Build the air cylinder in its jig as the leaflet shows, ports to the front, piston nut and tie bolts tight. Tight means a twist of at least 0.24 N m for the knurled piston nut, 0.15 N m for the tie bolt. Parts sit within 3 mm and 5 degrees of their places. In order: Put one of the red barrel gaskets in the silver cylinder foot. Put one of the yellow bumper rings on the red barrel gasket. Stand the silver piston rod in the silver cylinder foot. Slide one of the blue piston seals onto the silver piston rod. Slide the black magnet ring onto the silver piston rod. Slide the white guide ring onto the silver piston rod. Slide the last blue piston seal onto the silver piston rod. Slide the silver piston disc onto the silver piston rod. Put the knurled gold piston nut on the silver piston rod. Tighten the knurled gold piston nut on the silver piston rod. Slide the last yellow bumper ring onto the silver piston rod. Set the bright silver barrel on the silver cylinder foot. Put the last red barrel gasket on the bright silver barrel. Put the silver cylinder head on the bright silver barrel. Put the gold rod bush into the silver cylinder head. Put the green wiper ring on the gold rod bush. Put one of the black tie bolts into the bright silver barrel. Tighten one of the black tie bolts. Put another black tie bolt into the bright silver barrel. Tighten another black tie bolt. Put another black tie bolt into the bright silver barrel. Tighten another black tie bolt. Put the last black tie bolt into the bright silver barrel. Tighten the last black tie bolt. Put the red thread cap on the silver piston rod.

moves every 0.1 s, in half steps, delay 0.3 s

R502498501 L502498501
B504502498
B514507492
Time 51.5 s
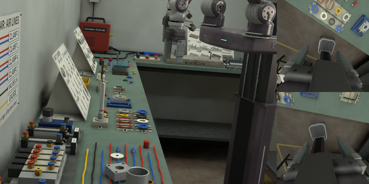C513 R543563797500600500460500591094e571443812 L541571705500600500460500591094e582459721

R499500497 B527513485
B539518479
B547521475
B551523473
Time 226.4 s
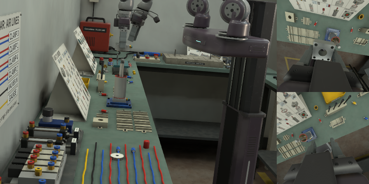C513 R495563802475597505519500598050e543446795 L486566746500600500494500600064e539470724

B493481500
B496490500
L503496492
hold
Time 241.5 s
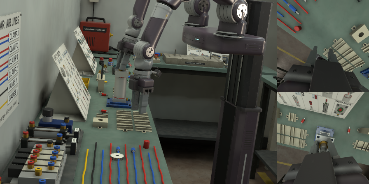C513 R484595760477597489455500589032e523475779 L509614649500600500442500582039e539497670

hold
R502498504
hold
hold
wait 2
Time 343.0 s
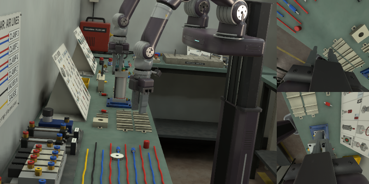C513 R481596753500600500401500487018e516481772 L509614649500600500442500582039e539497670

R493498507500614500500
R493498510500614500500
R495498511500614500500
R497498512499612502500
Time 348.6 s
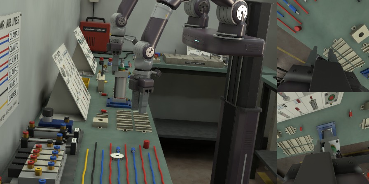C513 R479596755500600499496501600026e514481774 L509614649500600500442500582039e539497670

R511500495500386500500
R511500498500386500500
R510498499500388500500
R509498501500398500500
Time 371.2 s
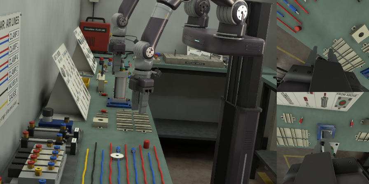C513 R480596754500600500474500597013e515481773 L509614649500600500442500582039e539497670

R501498503500450500514
R503498499502402501505
R506498499502386501500
R507500497500386500500
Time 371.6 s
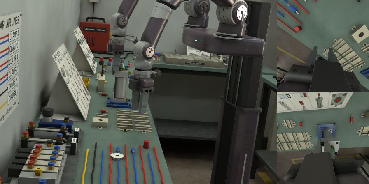C513 R480596755500600500476500597012e515481773 L509614649500600500442500582039e539497670

R506500499500388500500
R507498500500398500500
R506498502500436500500
R501498503500480500483
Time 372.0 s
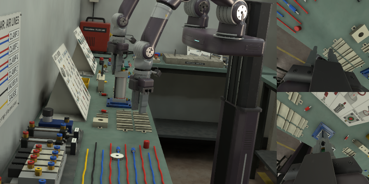C513 R480596754500600500416500555017e515481773 L509614649500600500442500582039e539497670

R501498503500526500500
R499498504500554500500
R499498504500540500500
R501498503
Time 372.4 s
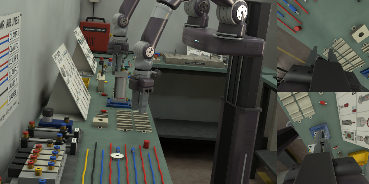C513 R481596754500600500401500511012e515481772 L509614649500600500442500582039e539497670

hold
hold
R498498503500540500500
R498498503500572500500
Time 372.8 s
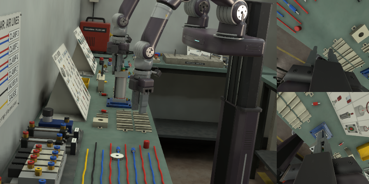C513 R481596754500600500406500533012e515481773 L509614649500600500442500582039e539497670

R496498502499550502500
R498498503499518502500
hold
hold
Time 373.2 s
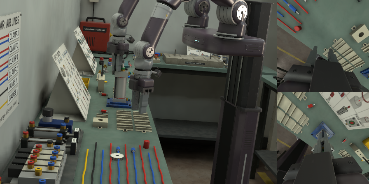C513 R480596754501600500418500558012e515481773 L509614649500600500442500582039e539497670

R498498503502538501500
R497498505500570500500
R497498505499550502500
R498498503499518502500
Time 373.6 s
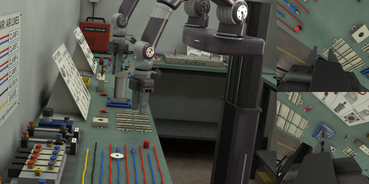C513 R480596754500600500426500567012e515481773 L509614649500600500442500582039e539497670

R499498504
hold
R499498504502506501500
R498498506502538501500
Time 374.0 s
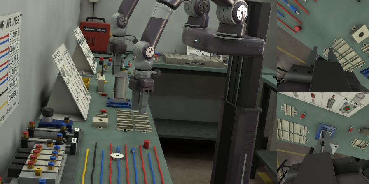C513 R480596754500600500449500586012e515481773 L509614649500600500442500582039e539497670

R498498506500568500500
R500498507500550500500
hold
hold
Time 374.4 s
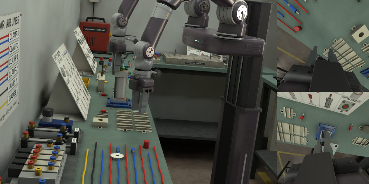C513 R480596754500600500460500592013e515481773 L509614649500600500442500582039e539497670

hold
R503500502500452500514
R504500501500402500505
R506500499500386500500
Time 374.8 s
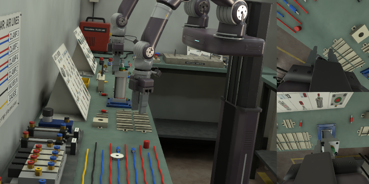C513 R479596755500600500482500598012e515481773 L509614649500600500442500582039e539497670

R507498497500386500500
R508498498500388500500
R507498500499398502500
R504498501499436502500
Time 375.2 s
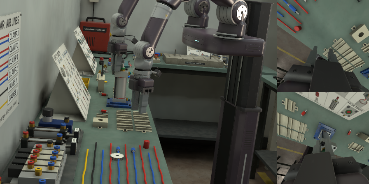C513 R480596754500600500430500572017e515481773 L509614649500600500442500582039e539497670

R503498502500480500483
R501498503500524500500
R501498503500552500500
R501498503500540500500
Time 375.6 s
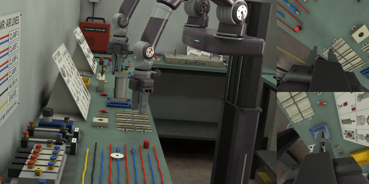C513 R481596754500600500400500508017e515481772 L509614649500600500442500582039e539497670

hold
R502498501500504500500
hold
R503498502500500500500
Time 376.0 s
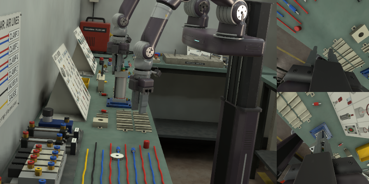C513 R480596754500600500405500532012e515481772 L509614649500600500442500582039e539497670

hold
hold
R501498503500538500500
R499498504500570500500
R499498504500550500500
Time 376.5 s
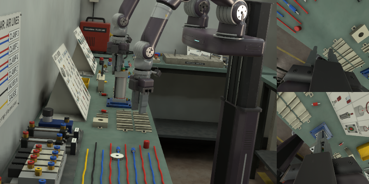C513 R480596754500600500406500534012e515481772 L509614649500600500442500582039e539497670

R501498503500518500500
hold
hold
R499498504499538502500
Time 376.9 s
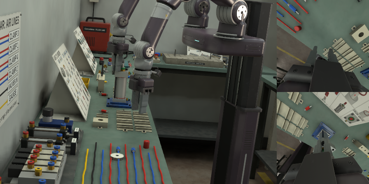C513 R480596754500600500423500564012e515481773 L509614649500600500442500582039e539497670

R498498506499570502500
R499498504500550500500
R501498503500518500500
hold
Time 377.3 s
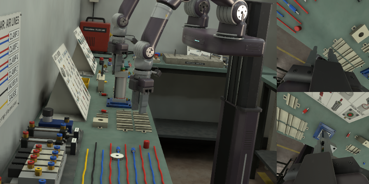C513 R480596754500600500442500582012e515481773 L509614649500600500442500582039e539497670

hold
R501498503500466500514
R502498501500428500505
R503498499500416500500
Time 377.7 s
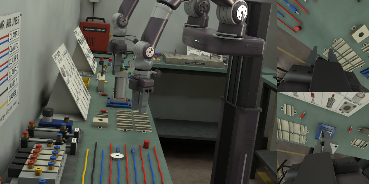C513 R480596754500600500449500586012e515481773 L509614649500600500442500582039e539497670

R506498499500416500500
R506498502500420500500
R506500502500428500500
R505500503500454500500
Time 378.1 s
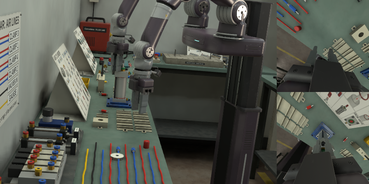C513 R480596754500600500409500542017e515481772 L509614649500600500442500582039e539497670

R503498502499488502483
R499498502499544502500
R497498505500592500500
R497498505500612500500
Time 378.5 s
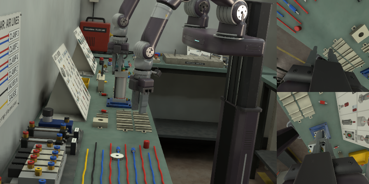C513 R481596754500600500400500508017e515481772 L509614649500600500442500582039e539497670

R496498507500614500500
R496498507500612500500
R496498507499602502500
R498498506499566502500
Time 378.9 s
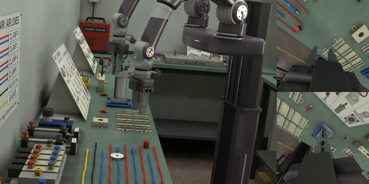C513 R480596754500600500428500569012e515481773 L509614649500600500442500582039e539497670

R500498507500526500500
R501498506500506500500
hold
hold
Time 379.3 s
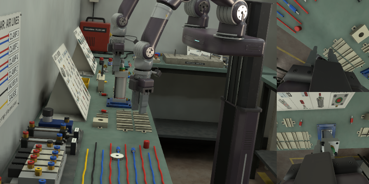C513 R480596755500600500481500598012e515481773 L509614649500600500442500582039e539497670

R499498504500500500515
R499498504500500500508
hold
hold
R503478499
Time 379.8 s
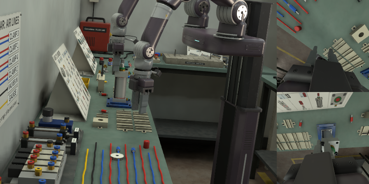C513 R479596755500600500483500598027e515481773 L509614649500600500442500582039e539497670

R503442499
R500422514500502500500
R494428542500508500500
R488452572500512500504
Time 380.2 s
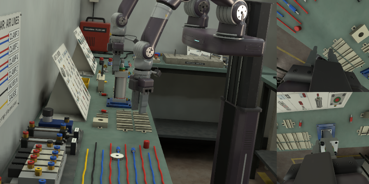C513 R479594755500600500482500598020e515480774 L509614649500600500442500582039e539497670

R484484593501514498500
R480506605501516498500
R478516605500518500500
R479520606502518501500
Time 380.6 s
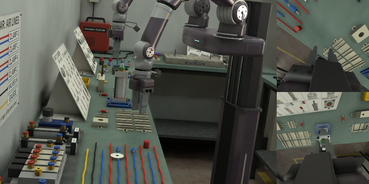C513 R478580763499600499487500599024e519469781 L509614649500600500442500582039e539497670

R480520609503516499500
R480520609503516499506
R477520607502518501500
R474522608502518501500
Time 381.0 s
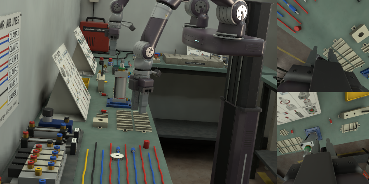C513 R472583788500600499502501600024e514471797 L509614649500600500442500582039e539497670

R475524609502516501500
R477522607502516501500
R478518605502516501500
R480514598502516501503
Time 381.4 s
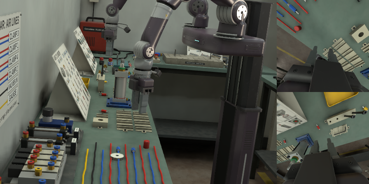C513 R467587809500600499514501599030e510475807 L509614649500600500442500582039e539497670

R484512585502514501500
R489508560502510501496
R497502527
hold
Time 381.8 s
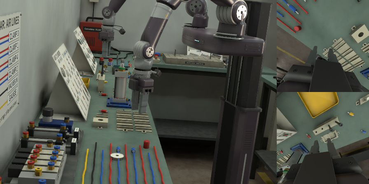C513 R461592833500600499527501596033e507484823 L509614649500600500442500582039e539497670

R501498498
hold
hold
hold
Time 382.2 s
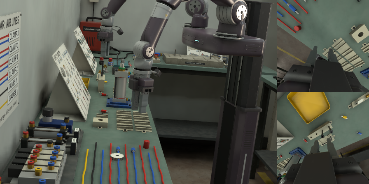C513 R460593839500600499530501595029e506485825 L509614649500600500442500582039e539497670

hold
hold
hold
R502498497
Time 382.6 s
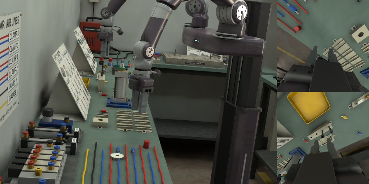C513 R459593839500600500530500595029e506486825 L509614649500600500442500582039e539497670

hold
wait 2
R503518502
R503538502
R502542501
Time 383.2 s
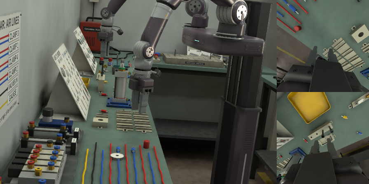C513 R459593839500600500530500595029e506485825 L509614649500600500442500582039e539497670

R503534499
R503522499
R503512499
hold
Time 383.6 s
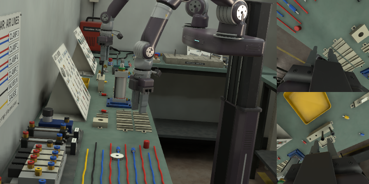C513 R459600839500600500530500595029e505491825 L509614649500600500442500582039e539497670

hold
hold
R502498501501500498471
hold
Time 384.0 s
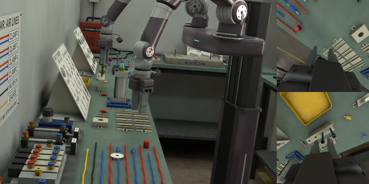C513 R460603839500600500530500595029e504493825 L509614649500600500442500582039e539497670

hold
hold
hold
hold
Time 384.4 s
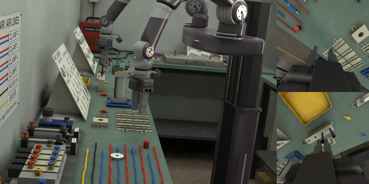C513 R460603839501600500530500595012e504494825 L509614649500600500442500582039e539497670

R503462499
R501422498
R502400497
R508396488500498500500
R520408463500496500500
R533424436499496497500
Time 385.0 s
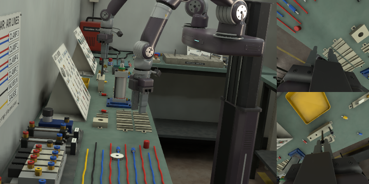C513 R459593839500600500530500595012e506487825 L509614649500600500442500582039e539497670

R542440420499496497500
R546452413498494499500
R547458411498494499500
R549464412498494499500
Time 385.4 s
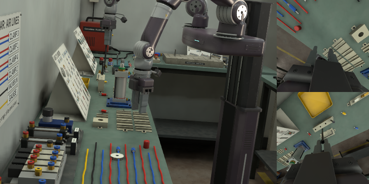C513 R465573826500600501527499596012e515468816 L509614649500600500442500582039e539497670

R550466411498494499500
R552464407499494497500
R551466406499494497500
R551470406497494498500
